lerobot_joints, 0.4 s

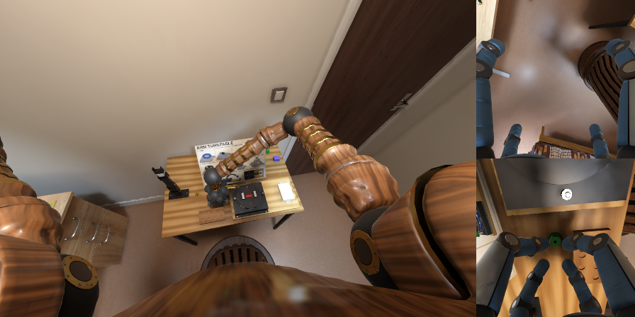R joints 10 73 -128 103 61 -60 -26, 437 61 70, 0 0 -100, -68 73 0, 37, tips 0 -28 179, 28 0 179, 0 29 179, -29 0 179. L joints 40 89 94 130 -87 -89 -9, 0 674 421, 0 -1 -100, 95 -32 1, 195, tips 0 110 179, 110 0 179, 0 -110 179, -110 0 179. Torso joints 516. Base. Camera 106 -5 988, 54 -7 -84, -13 -99 0
{"right_j1.pos": 10.4, "right_j2.pos": 72.8, "right_j3.pos": -127.5, "right_j4.pos": 103.3, "right_j5.pos": 60.7, "right_j6.pos": -60.1, "right_j7.pos": -26.4, "right_grip.pos": 19, "right_thumb_x.pos": 0.0, "right_thumb_y.pos": -28.5, "right_thumb_z.pos": 178.9, "right_index_x.pos": 28.0, "right_index_y.pos": -0.2, "right_index_z.pos": 178.9, "right_middle_x.pos": 0.3, "right_middle_y.pos": 28.6, "right_middle_z.pos": 178.7, "right_ring_x.pos": -28.7, "right_ring_y.pos": 0.0, "right_ring_z.pos": 178.8, "left_j1.pos": 40.4, "left_j2.pos": 88.6, "left_j3.pos": 93.6, "left_j4.pos": 129.8, "left_j5.pos": -86.8, "left_j6.pos": -88.7, "left_j7.pos": -9.0, "left_grip.pos": 100, "left_thumb_x.pos": 0.0, "left_thumb_y.pos": 109.8, "left_thumb_z.pos": 178.8, "left_index_x.pos": 109.9, "left_index_y.pos": 0.0, "left_index_z.pos": 178.8, "left_middle_x.pos": 0.0, "left_middle_y.pos": -109.8, "left_middle_z.pos": 178.8, "left_ring_x.pos": -109.8, "left_ring_y.pos": 0.0, "left_ring_z.pos": 178.8, "t1.pos": 516.4, "forward.pos": 0.0, "left.pos": 0.0, "turn_left.pos": 0.0}

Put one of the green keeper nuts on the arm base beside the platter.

{"right_j1.pos": 10.2, "right_j2.pos": 69.7, "right_j3.pos": -128.7, "right_j4.pos": 99.4, "right_j5.pos": 58.8, "right_j6.pos": -58.1, "right_j7.pos": -27.2, "right_grip.pos": 19, "right_thumb_x.pos": 0.0, "right_thumb_y.pos": -29.1, "right_thumb_z.pos": 179.0, "right_index_x.pos": 28.4, "right_index_y.pos": -0.2, "right_index_z.pos": 179.2, "right_middle_x.pos": 0.3, "right_middle_y.pos": 29.1, "right_middle_z.pos": 179.0, "right_ring_x.pos": -28.6, "right_ring_y.pos": 0.0, "right_ring_z.pos": 178.9, "left_j1.pos": 40.4, "left_j2.pos": 88.6, "left_j3.pos": 93.6, "left_j4.pos": 129.9, "left_j5.pos": -86.8, "left_j6.pos": -88.7, "left_j7.pos": -9.1, "left_grip.pos": 100, "left_thumb_x.pos": 0.0, "left_thumb_y.pos": 109.8, "left_thumb_z.pos": 178.8, "left_index_x.pos": 109.9, "left_index_y.pos": 0.0, "left_index_z.pos": 178.8, "left_middle_x.pos": 0.0, "left_middle_y.pos": -109.9, "left_middle_z.pos": 178.8, "left_ring_x.pos": -109.9, "left_ring_y.pos": 0.0, "left_ring_z.pos": 178.8, "t1.pos": 516.4, "forward.pos": 0.0, "left.pos": 0.0, "turn_left.pos": 0.0}
